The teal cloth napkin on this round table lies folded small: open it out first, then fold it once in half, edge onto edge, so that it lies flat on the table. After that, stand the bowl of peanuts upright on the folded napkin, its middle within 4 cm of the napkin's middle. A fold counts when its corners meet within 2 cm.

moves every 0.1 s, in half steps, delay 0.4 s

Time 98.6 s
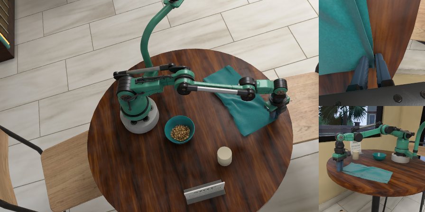C558 R557778398503600500588497547012

R468490519
R470502519500500502500
R481512516500500502500
R495514513
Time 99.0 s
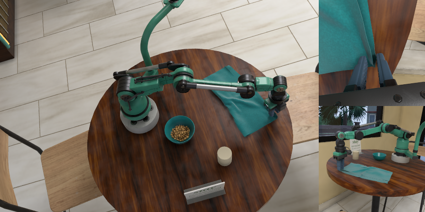C558 R556775399502600500588498547016

R507514509
R515510509
R517508508
R511506505
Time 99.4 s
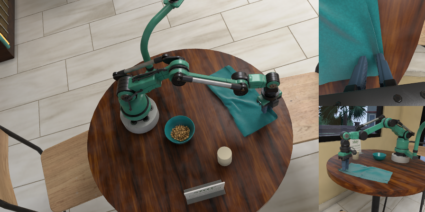C558 R550776403500600500588500547016

R504502502
R500484502
R498466504500500500508
R490456505
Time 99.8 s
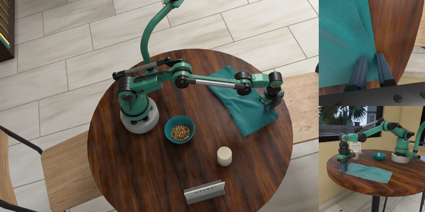C558 R553778404500600500588500547016

R484450505500500500518
R478444506
R476446506
R484466503
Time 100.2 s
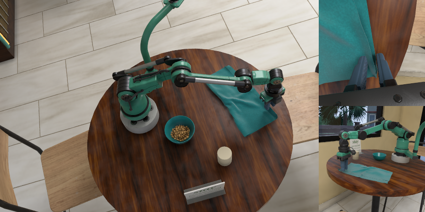C558 R553773405500600500588500547016

hold
hold
hold
hold
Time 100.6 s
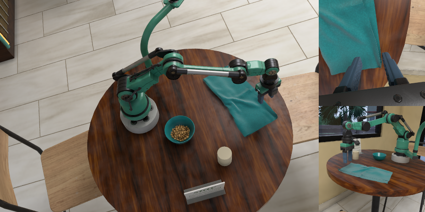C558 R549762406500600500588500547034

hold
R474496549500498500500
R451494597500496500497
R440496614500496500500
R438498614500496502500
R438500610500496502500
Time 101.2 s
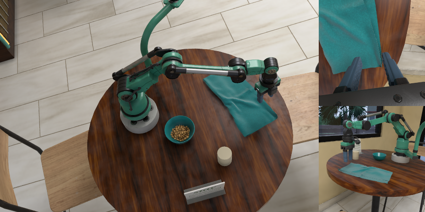C558 R548761406500600500588500547034

R439500604500496500500
R437502604502496500500
R441504598502496502500
R465504557
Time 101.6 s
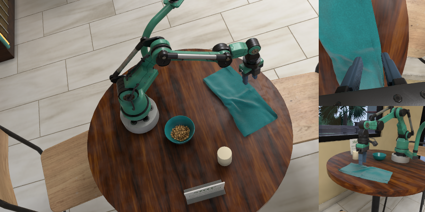C558 R536761429500600500587500550031

R488502519500498500500
hold
hold
R498524500500500500497
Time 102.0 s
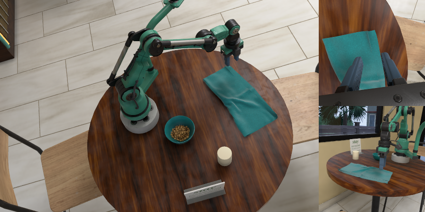C558 R523761452500600500585500552031

R494548501500500500495
R490556501
R490554501
R496548500
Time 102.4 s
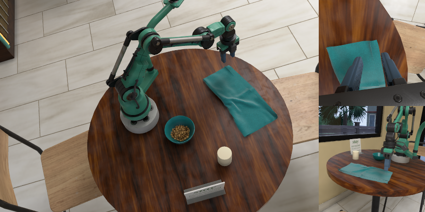C558 R522762454500600500585500553031

R500536500
R500520500
R500506500
hold
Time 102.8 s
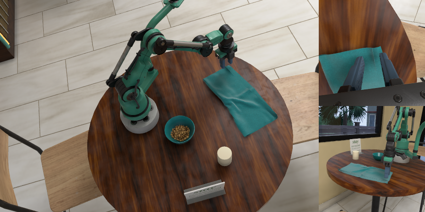C558 R520773454500600500585500553026

R500500500500500500474
hold
hold
hold
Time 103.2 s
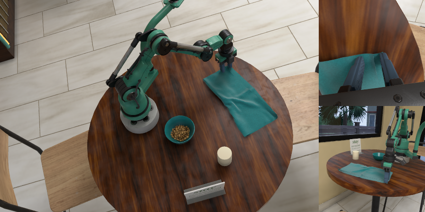C558 R520778454500600500585500553026

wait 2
R500496500
R496480496
R491464495
R494474497
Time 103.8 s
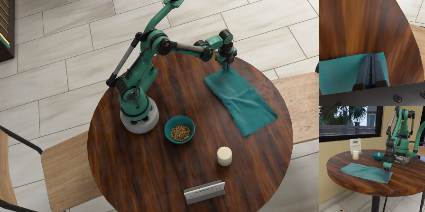C558 R520778454500600500585500553002

hold
hold
R500500500
R500496498
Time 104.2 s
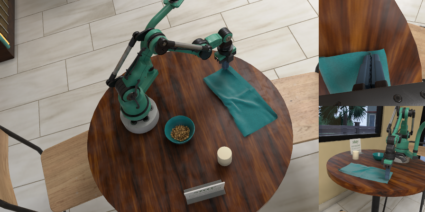C558 R519773454500600500585500553001

R495478488500496500500
R488460477500490500500
R481456472500488500500
R477460466500488500500
R475466464500488500500
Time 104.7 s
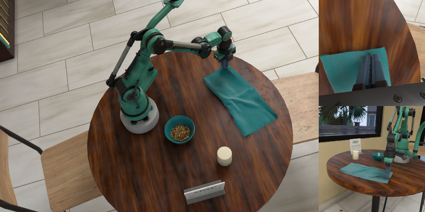C558 R519772453500600500585500553001

R472472462500488500500
R472476460500490502500
R470480459500490502500
R470488461500490500500
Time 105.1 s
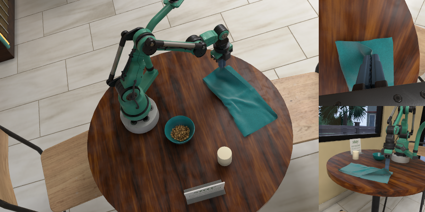C558 R515763447500600500580500560001

R472494462498490500500
R482498476
hold
R500500500500500500500
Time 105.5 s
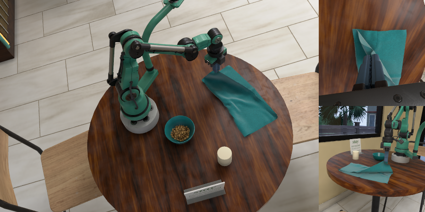C558 R509758439500600501575500566001

hold
hold
hold
hold
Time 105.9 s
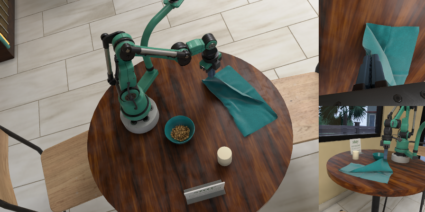C558 R504757433500600500572500569001

hold
R486512479500490500500
R472524460500478500500
R468530455500474500500
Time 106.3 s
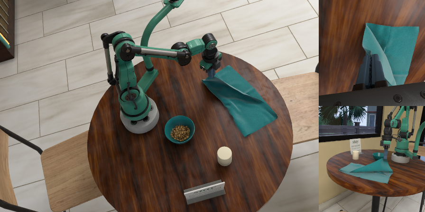C558 R505757433500600500572500569001

R470530457500476500500
R472534458500476500500
R476538462500476500500
R479540466500476500500
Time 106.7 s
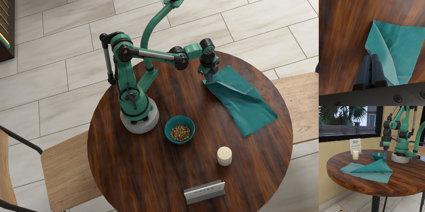C558 R502760429500600500566500575001

R481540470498478500500
R488538477498486500500
R493534487500494500500
R495520494
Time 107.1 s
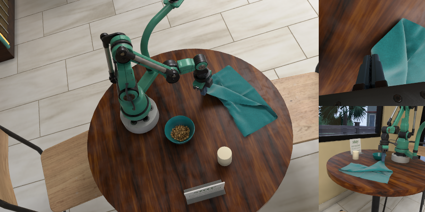C558 R495768419500600501549499587001

R498506498
hold
hold
R502498500500500500521
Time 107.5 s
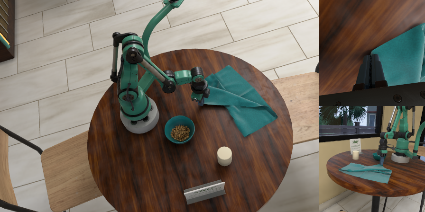C558 R492776415500600500541500591001

hold
R500498500
hold
R500498500
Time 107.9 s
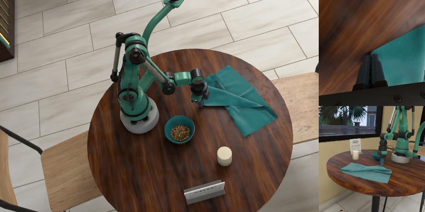C558 R492776415500600500541500591001

R500492502
R505472510
R512456519500504500506
R522460538500524500500
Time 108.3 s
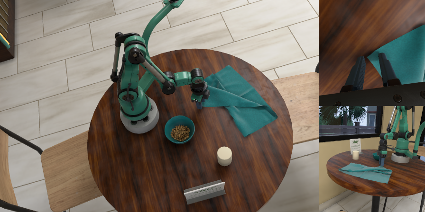C558 R492776415500600500541499591022

R531472557500546500506
R539478569500556500500
R541480573500558500506
R543482574500558500500
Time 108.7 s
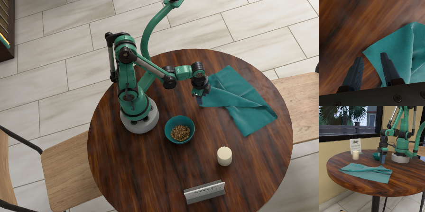C558 R495769419500600500548500588028

R539484569502552500500
R524490542502532500500
R507496513
R502500502500502500500
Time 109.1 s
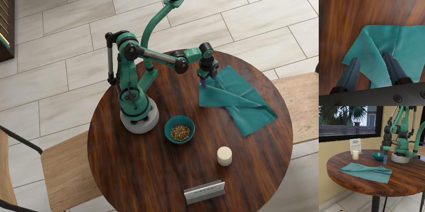C558 R503764433500600500577500563040

hold
hold
R505528493500498500492
R511554487500496500489
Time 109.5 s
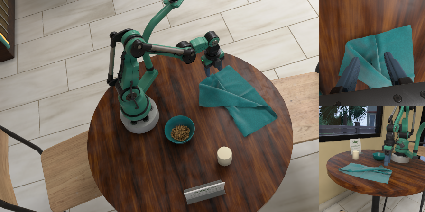C558 R507762441500600500588500547040

R511558489500496500500
R507552493
R504538496500498500500
R502522498
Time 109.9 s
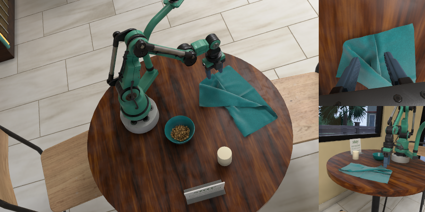C558 R508767439500600500588500548040

R500514500
R500510500
hold
hold
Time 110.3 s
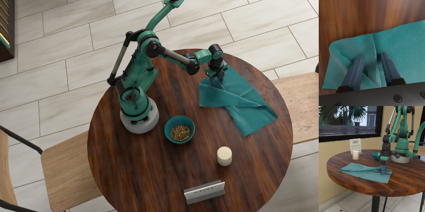C558 R509777438500600500587500549029

hold
hold
hold
R498502500500500500511
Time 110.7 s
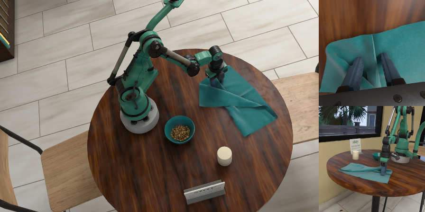C558 R509778438500600500587500549029

R498502500500500500522
R498502498
R496502498500500500533
R496502498
R498502498500500500540
R498502498500500500530
R498502498
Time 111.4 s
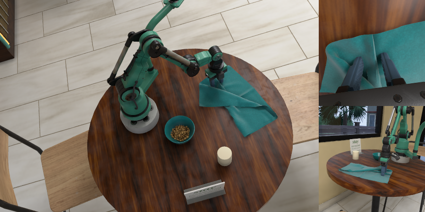C558 R509778438500600500587500549029

R496502498
R498498498
R498482498
R500462498500500500490
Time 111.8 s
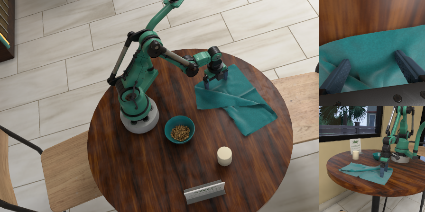C558 R508778438500600500587500549074

R506450495500500500491
R511448489500500500476
R518446482
R520450480
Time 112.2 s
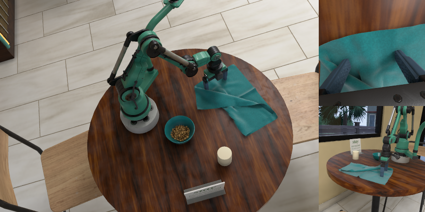C558 R508776437500600500587500549074

R513468487
hold
hold
R500500500
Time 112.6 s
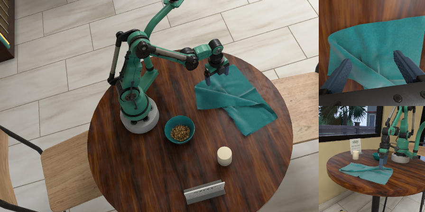C558 R510765435500600500587500549065

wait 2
R514518479500500500496
R528536459500500502492
R534540451
R532540453498500502500
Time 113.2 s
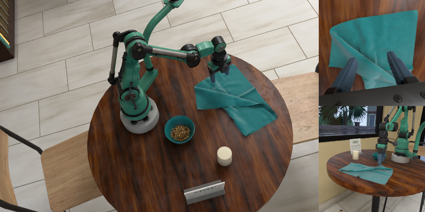C558 R512761433500600500587500549050

R525544462
R516544474
R509532487
R504520496500500500497
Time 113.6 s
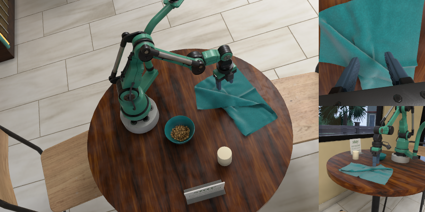C558 R517767426499600500587501549042

R500514500
R498510502
hold
R500502500
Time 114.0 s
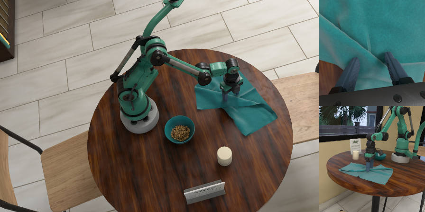C558 R521776420498600499587502549042

hold
hold
hold
hold
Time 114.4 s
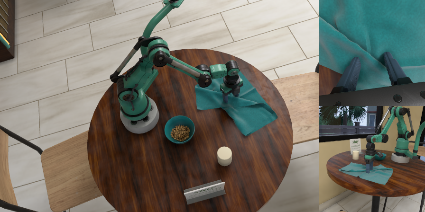C558 R521778420498600499587502549039

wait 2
R500500500500500500513
R498502500500500500525
R498502498
R498502498500500500527
R498502498
hold
R498502498
R496498498
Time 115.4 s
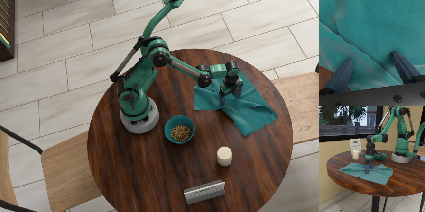C558 R520778420498600499587502549074

R496480498
R496458500500500500490
R486448503500500500489
R475444508500500500474
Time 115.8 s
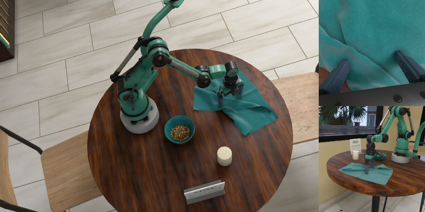C558 R520778419498600500587502549076

R467442509
R463446509
R474468506
R492490503
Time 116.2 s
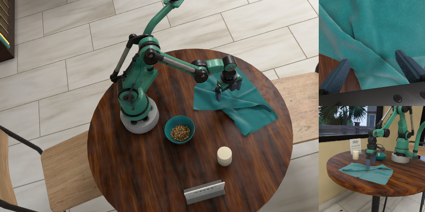C558 R517769420498600499587502549072

hold
R500500500
R500504498500500500497
R507522493
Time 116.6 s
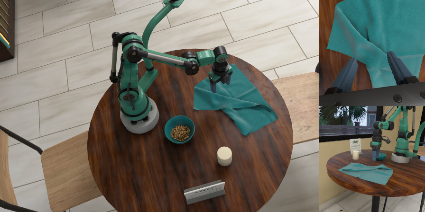C558 R511760421498600499587502549050

R515540491500500500496
R517546488
R515548489
R511546491
R508540495
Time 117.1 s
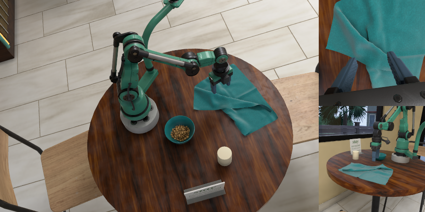C558 R512762421498600499587502549050

R504530498
R500520498
R500514500
R500510500
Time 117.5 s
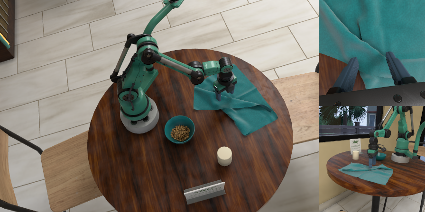C558 R515773418498600500587502549046

R500504500500500500497
R500502500500500500496
R500502500500500500508
hold
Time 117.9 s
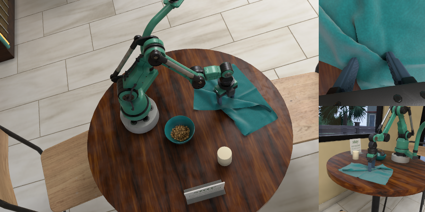C558 R516778418498600499587502549046

R500500500500500500503
hold
hold
hold
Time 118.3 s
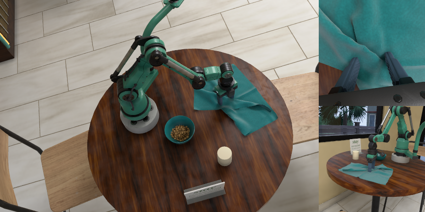C558 R516778418498600499587502549042

hold
R500502500500500500510
R498502500500500500521
R498500498
R498500498500500500510
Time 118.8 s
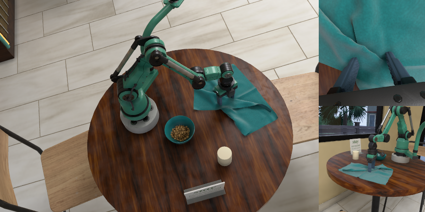C558 R516778418498600499587502549045

hold
R498500498
hold
R498496498
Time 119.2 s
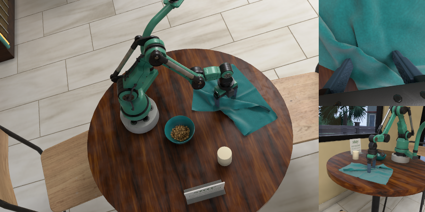C558 R515778418499600499587502549075

R496476498
R490454499500498500490
R472444499500484500478
R451444496500470498460
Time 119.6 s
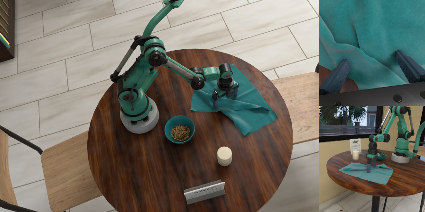C558 R515778418499600499587502549076

R437448496502464498467
R437452494502466498500
R459472496502478500500
R486492499
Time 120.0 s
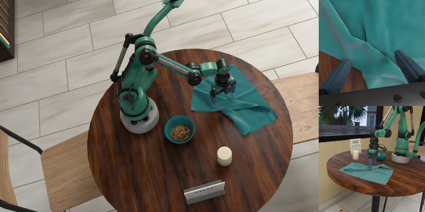C558 R512770417499600499584502554063

hold
hold
R486520495500478504500
R471540491501454508500
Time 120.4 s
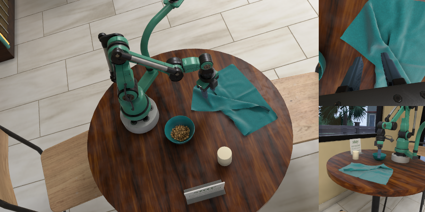C558 R500760416500600501570499572030

R467546489501444508500
R465546489503444508500
R465546489503444510500
R467544491501448510500
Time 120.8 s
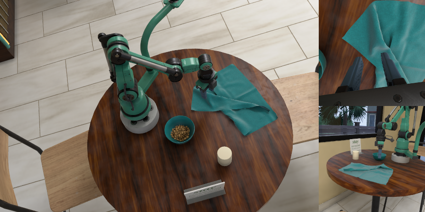C558 R499762416499600501564500577030

R479532494501468506500
R492522497
R500516500
R502510500
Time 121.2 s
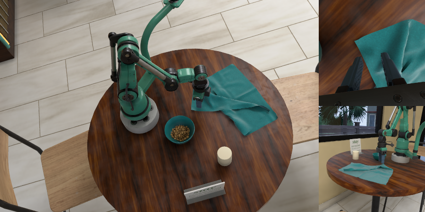C558 R490773413491600500522502598030

R500504500
R500504500
hold
hold
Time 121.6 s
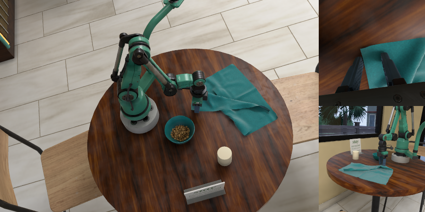C558 R488778413489599499513502599030

hold
hold
R500502500
hold
